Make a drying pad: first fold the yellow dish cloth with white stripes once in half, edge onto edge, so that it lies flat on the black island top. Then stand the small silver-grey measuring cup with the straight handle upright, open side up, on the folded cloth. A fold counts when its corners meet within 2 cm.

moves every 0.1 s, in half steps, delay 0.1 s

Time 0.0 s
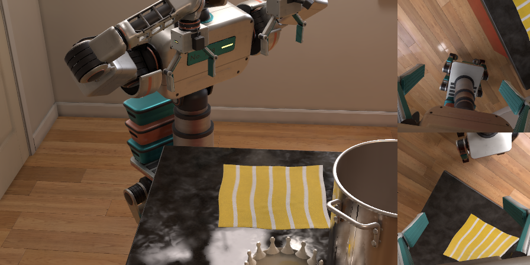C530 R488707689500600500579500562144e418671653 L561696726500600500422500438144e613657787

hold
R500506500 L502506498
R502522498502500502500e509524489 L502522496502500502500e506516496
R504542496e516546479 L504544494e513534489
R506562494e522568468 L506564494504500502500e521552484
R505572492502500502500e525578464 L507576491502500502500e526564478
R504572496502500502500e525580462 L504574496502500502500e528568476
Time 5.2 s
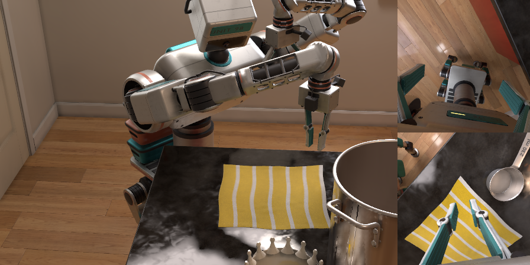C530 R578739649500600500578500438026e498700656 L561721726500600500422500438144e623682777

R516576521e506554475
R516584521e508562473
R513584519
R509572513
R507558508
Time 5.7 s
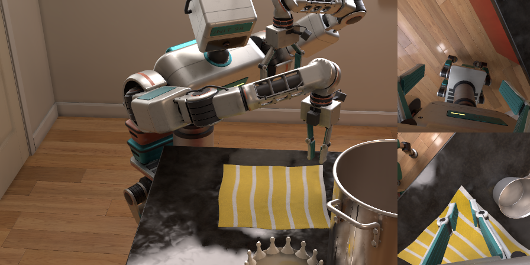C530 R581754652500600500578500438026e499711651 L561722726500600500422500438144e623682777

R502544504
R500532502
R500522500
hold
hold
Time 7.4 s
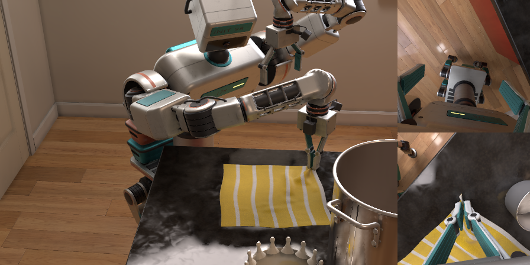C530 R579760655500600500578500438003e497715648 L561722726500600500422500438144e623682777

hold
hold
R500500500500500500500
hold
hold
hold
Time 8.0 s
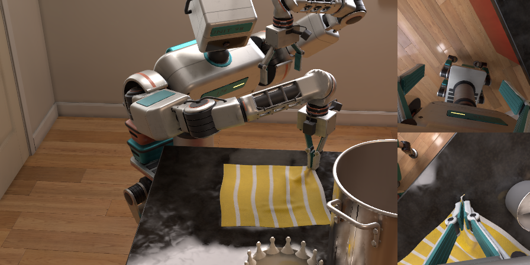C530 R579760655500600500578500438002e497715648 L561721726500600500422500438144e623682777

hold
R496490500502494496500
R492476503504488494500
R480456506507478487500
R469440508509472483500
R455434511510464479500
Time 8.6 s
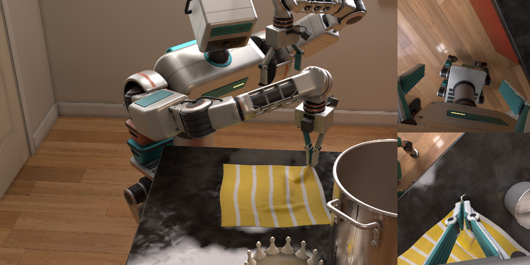C530 R576755655505600503584497445002e493714645 L561721726500600500422500438144e623682777

R443432512510462477500
R429438513510460475500e408510453
R417442514508460473500e398520452
R403452513508458473500
R395462512506458473500
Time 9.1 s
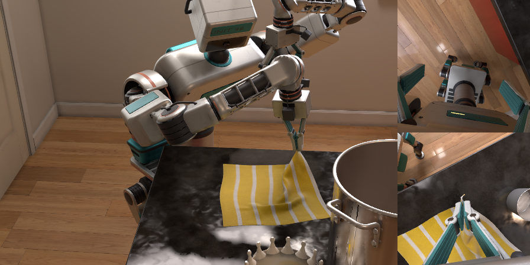C530 R563743658521597511593484468002e475715636 L561721726500600500422500438144e623682777

R388476509506458473500
R386486505504460474500
R386498501502460472500
R386508499502460470500
R391520496500462470500
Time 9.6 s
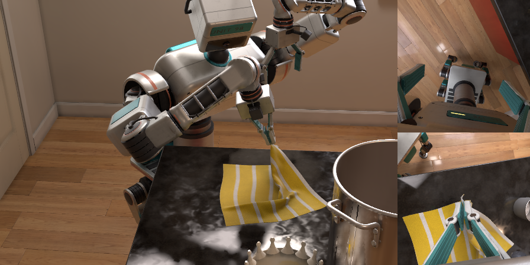C530 R541740659535592520594466493002e449725630 L561722726500600500422500438144e623682777

R399530492500462470500
R411540491498462468500
R421548490498464468500
R435552491496466468500
R447552490496468470500
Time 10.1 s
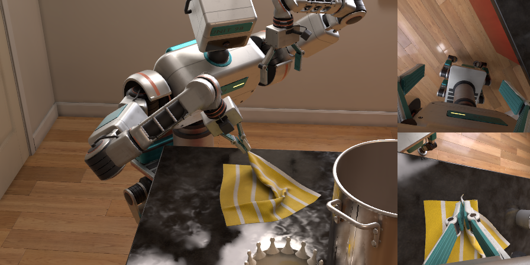C530 R524747657548583529583447516002e423739631 L561721726500600500422500438144e623682777

R463546493496474474500
R475536494496480480500
R488524497497488488500
R494512498
hold
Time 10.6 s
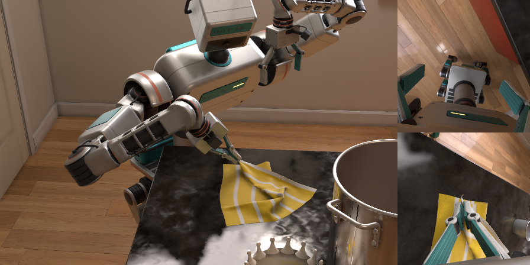C530 R519754656554577534573437527002e411745636 L561721726500600500422500438144e623682777

hold
hold
R494506500
R486514501
R480518502
R480518502500500498522
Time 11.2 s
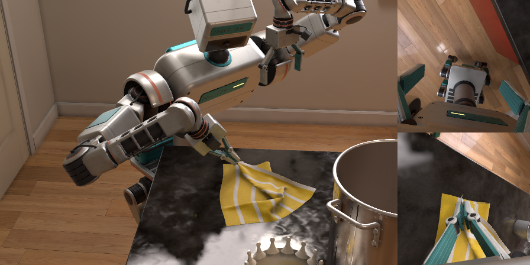C530 R517755656554577534573437528002e408746637 L561722726500600500422500438144e623682777

R484514501
hold
R496504500
hold
hold
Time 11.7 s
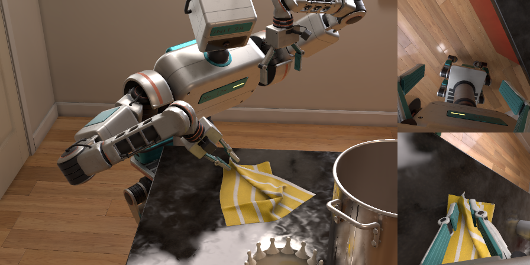C530 R515757656555577534572437528024e405746638 L561722726500600500422500438144e623682777

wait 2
R494492496500500502503
R485480491500500502503
R475464484
R470452478502504504500
R474442472511518511500
R485438465520534521500
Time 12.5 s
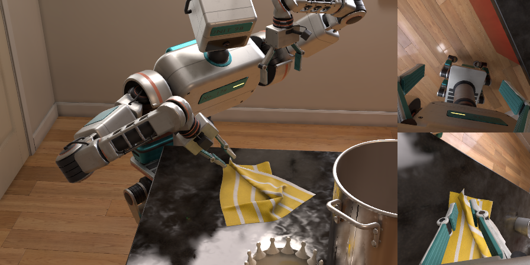C530 R511751653554577534574438525027e404743639 L561721726500600500422500438144e623682777

R515442461529556534500
R545452460538576545500
R571460460544596555500
R583468462547612561500
R589472461547622563500
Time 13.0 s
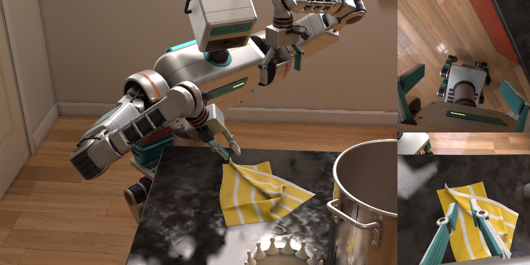C530 R519741645545584529588463470027e422736632 L561722726500600500422500438144e623682777

R591478461543630561500
R593484461539634559500
R593492461534636556500
R593496459530638554500e631448506
R593498459524640550500e631450514
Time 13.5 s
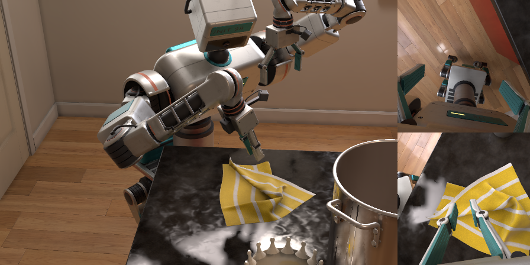C530 R537738638530593520535508407027e447724630 L561722726500600500422500438144e623682777

R593498459520642547500
R593500461515642545500
R589498461509642541500e618436543
R583498464505640538500e614428553
R577498464498634532500e607434558
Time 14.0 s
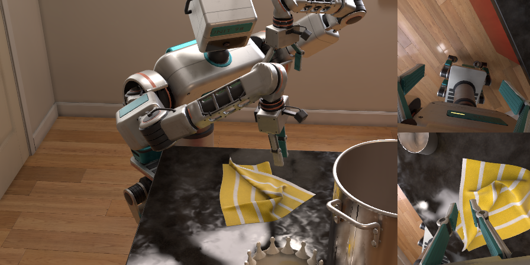C530 R554738630514599510442516420027e472713636 L561722726500600500422500438144e623682777

R570498467496624526500e603440562
R562500471494608523500
R554500474493592517500
R542500479493572513500
R531500484493552509500
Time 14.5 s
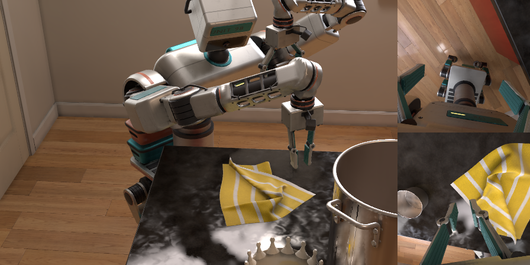C530 R566737625502600502402502478027e491704648 L561722726500600500422500438144e623682777

R519500490494530504500
hold
R504498498498506500500
hold
hold
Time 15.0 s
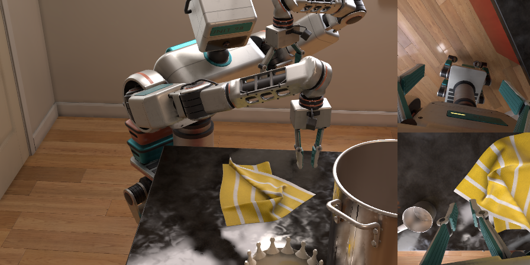C530 R568737624500600500400500492027e495703652 L561721726500600500422500438144e623682777

hold
R502516498500502500500
R502534496500504500500
R503560492500508500500
R505578488500510500500
R505586486500510500500
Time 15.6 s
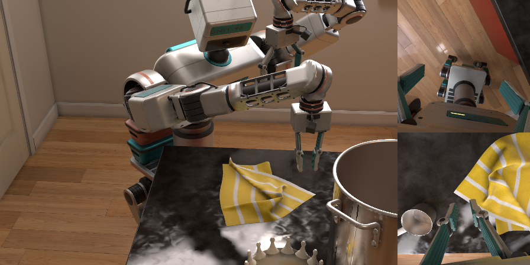C530 R569743623500600500400500494027e494708649 L561722726500600500422500438144e623682777

R505582488500508500500
R501570492500506500500
R502556496
R500544498
R500532500
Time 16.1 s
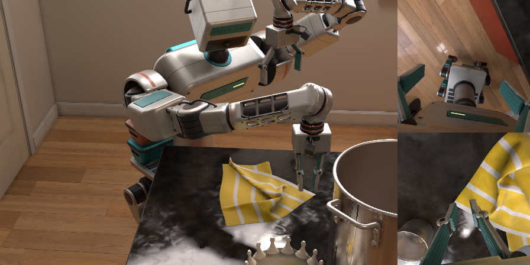C530 R569757621500600500400500499027e492717644 L561721726500600500422500438144e623682777

R500520500
hold
hold
hold
R496506500500500500490
R490506501500500500490
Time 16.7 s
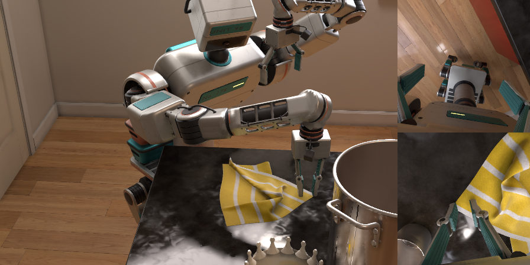C530 R569760621500600500400500499027e492718643 L561722726500600500422500438144e623682777

R486506499500500500490
R484506499
R484504499502500502492
R484504499502500502491
R488504499500500502492
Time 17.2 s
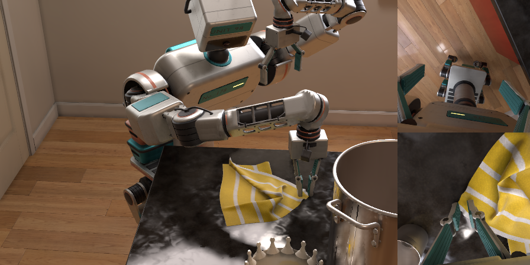C530 R567760621500600500400500499009e488719641 L561722726500600500422500438144e623682777

R494502500500500500495
hold
hold
hold
hold
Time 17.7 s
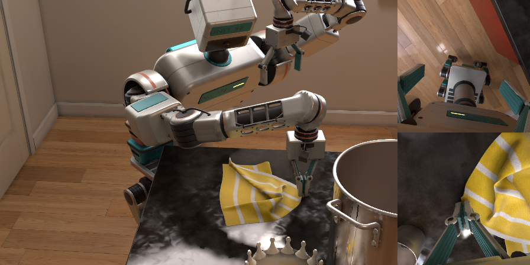C530 R566760621500600500400500499002e488719641 L561722726500600500422500438144e623682777

hold
R494484496500494500500
R488464495500488500500
R475434486500480500500
R458412479500472500500
R439404469500466500500
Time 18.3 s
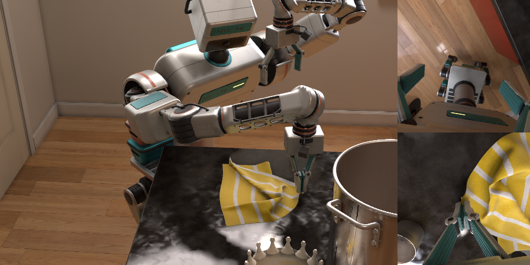C530 R563752620500600500400500490002e486713642 L561721726500600500422500438144e623682777

R423408458500460500500
R406424449500458500500
R395438442500458502500
R387460438500458502500
R383482435500458502500
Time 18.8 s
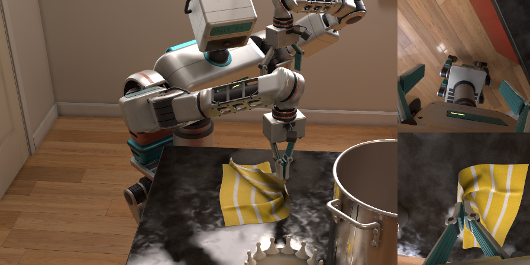C530 R545738610500600499407500464002e473702641 L561721726500600500422500438144e623682777

R383508435500456500500
R389532434500454500500
R405552441502456500500
R424564448500458502500
R447562462500466502500
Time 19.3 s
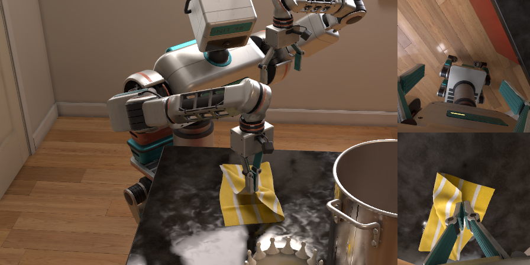C530 R525743598501600500421500439002e455705636 L561721726500600500422500438144e623682777

R468550474500472502500
R483532485
hold
hold
hold
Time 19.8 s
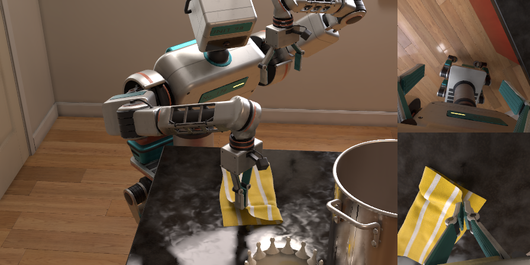C530 R521750594500600500429500430002e451708634 L561721726500600500422500438144e623682777

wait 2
R490494499
R480488500500502500500
R472484500
R470482500500504498500
R478488500
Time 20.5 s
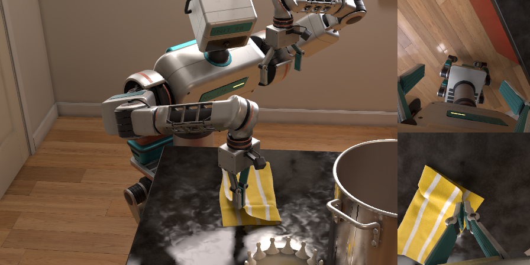C530 R518748594500600500428500430002e448707634 L561721726500600500422500438144e623682777

hold
hold
hold
hold
R494510498500502500500
R488524499500504500500
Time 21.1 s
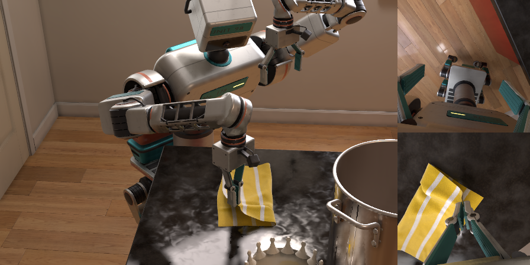C530 R516747594500600500428500431002e446707634 L561721726500600500422500438144e623682777

R484534499500506500500
R482536497500508500532
R488526499
hold
hold
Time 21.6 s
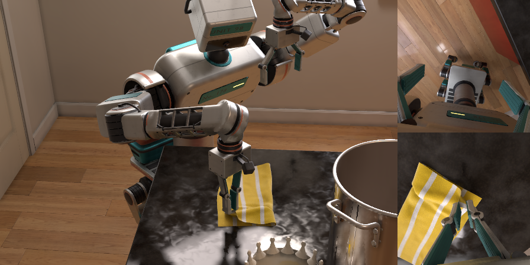C530 R513752594500600500425500434034e442711633 L561722726500600500422500438144e623682777

R500500500
R500490500
R502478502500500500490
R511470509
R521468518500500500484
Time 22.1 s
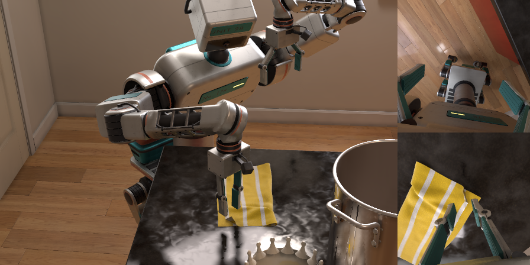C530 R514750594501600500425500434024e443710634 L561722726500600500422500438144e623682777

R528476522
R526488522
R519496517
hold
hold
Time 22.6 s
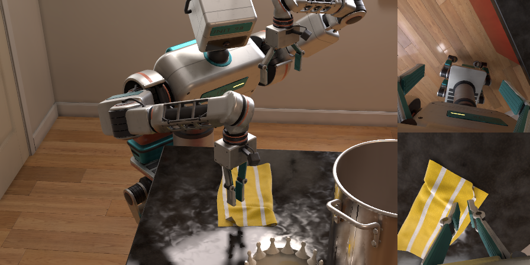C530 R518747598500600500425500434018e446708634 L561722726500600500422500438144e623682777

hold
hold
R508502501500494500504
R516502505500488500513
R531504510500478502500
R543506513500468502510
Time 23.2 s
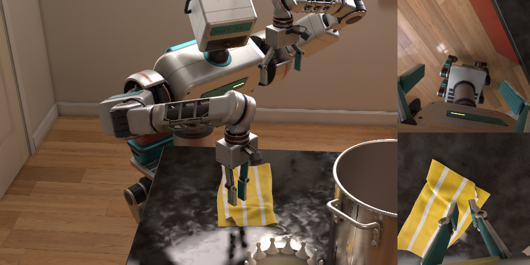C530 R519748599500600500427500432031e448707634 L561722726500600500422500438144e623682777

R553508516500460500500
R558510518500456500510
R560510518498456500500
R558512518498456500506
R553520516498460500500
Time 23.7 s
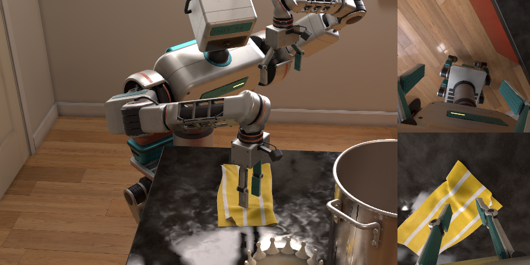C530 R529749602500600500447499415056e457707635 L561722726500600500422500438144e623682777

R543534513500468500500
R527544508500480500500
R514548505e501536488
R506542504
R502536500500498498505
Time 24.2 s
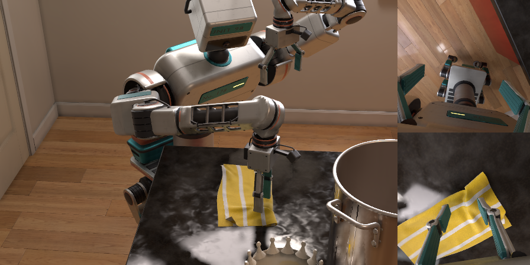C530 R536756604499600499463499407058e460711634 L561722726500600500422500438144e623682777

R500524498
R498514496500500500510
R498506494500500500500
R497504492500500500505
R497504492
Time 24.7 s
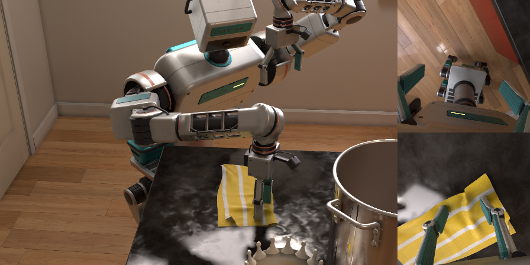C530 R536760603500600499463499407072e460713633 L561721726500600500422500438144e623682777

R495504492500500500505
R495504490
R495504490
hold
hold
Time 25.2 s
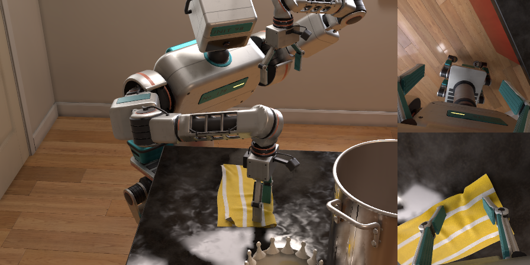C530 R535760602500600500463500407078e459713633 L561722726500600500422500438144e623682777

hold
hold
R500492500
R498478502
R497458508
R493442515
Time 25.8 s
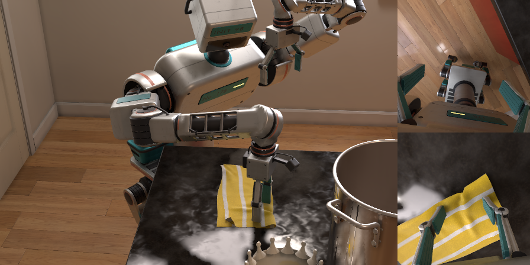C530 R535758602500600499463499407078e459712634 L561722726500600500422500438144e623682777

R491444519
R493456517
R495474510
R498484506
hold
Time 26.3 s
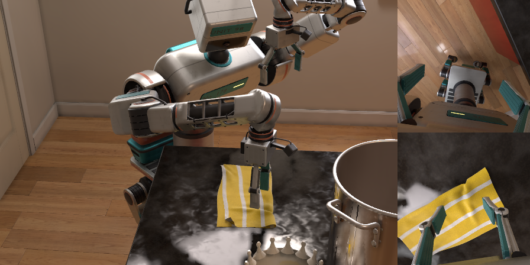C530 R534749604500600499463499407078e459707635 L561722726500600500422500438144e623682777

hold
R500500500
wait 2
R496500496500508500500
R493502492500516500500
R487502487500528500500
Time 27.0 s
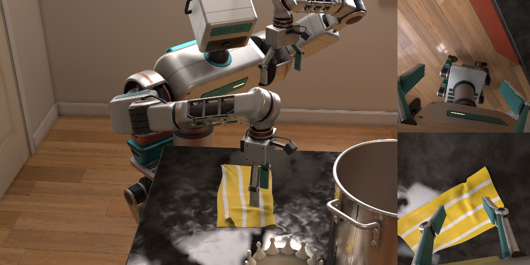C530 R534749605500600499462499408078e459707635 L561721726500600500422500438144e623682777

R483502485500538498500
R479502482500544498500
R474502480502548498500
R474504478502550500500
R474504478502552500500
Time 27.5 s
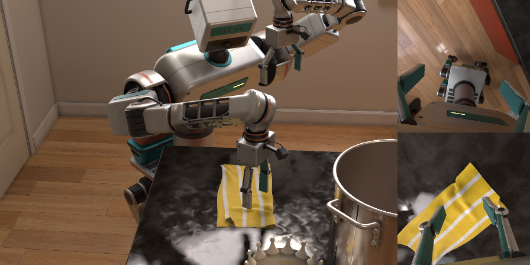C530 R530749601501600499439500421078e456708634 L561721726500600500422500438144e623682777

R474504478500552500500
R474504480500552500500
R474502478500552500500
R476502478500552500497
R476502478500552498497
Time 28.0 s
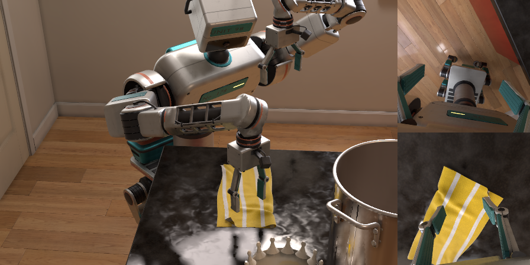C530 R525750597501600500416500446078e453710634 L561721726500600500422500438144e623682777

R474504478500552498500
R474504478500552498500
R474504480502550500500
R474502480502550500500
R474504480502550500500
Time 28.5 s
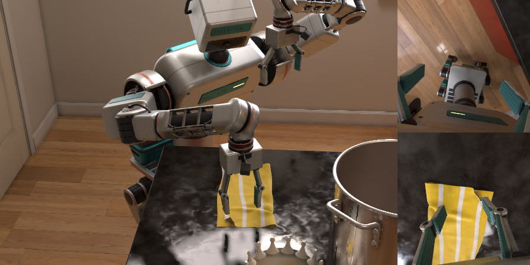C530 R520751593502600500402502478075e450712633 L561722726500600500422500438144e623682777

R476510480500548500500
R479520482500544500500
R485536487500532500500
R491548491
R496550496
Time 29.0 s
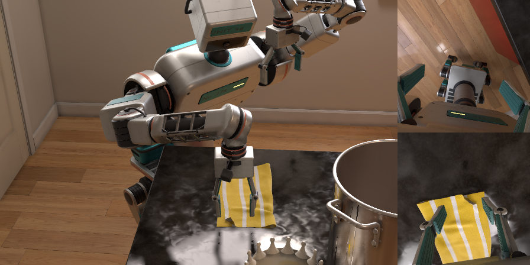C530 R516754590502600500400502507075e447715632 L561722726500600500422500438144e623682777

R500542500500502500496e489534493
R498526500
R496514500500500498491
R492506501
R492506501500500500495
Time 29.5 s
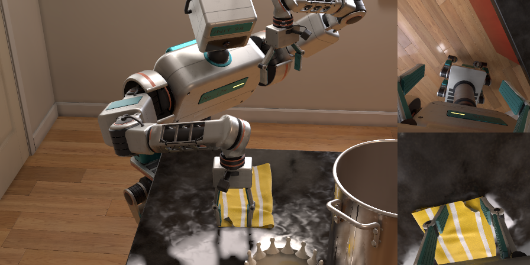C530 R516759589502600500400502509066e445719631 L561721727500600500422500438144e623682777

R492506501
R492506501500500500496
R492506501500500498500
R492506499
R494506498500500498497
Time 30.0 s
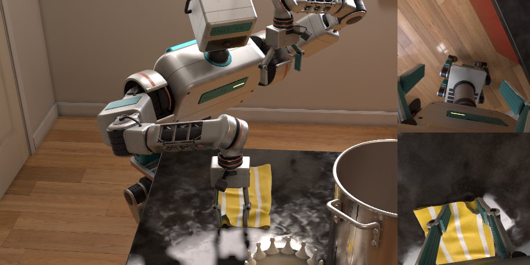C530 R514759590502600499400502509057e443719631 L561722726500600500422500438144e623682777

hold
hold
hold
hold
R498492500
R498478502
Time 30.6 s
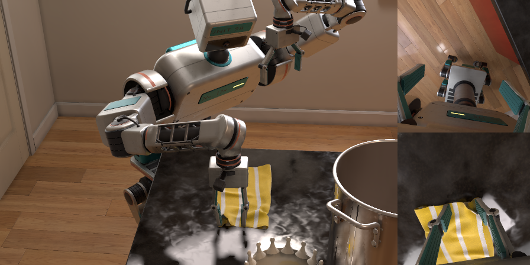C530 R514759590503600499400503509053e443720631 L561722726500600500422500438144e623682777

R498460506
R501444512
R501444514500500500503
R501456512
R501474508
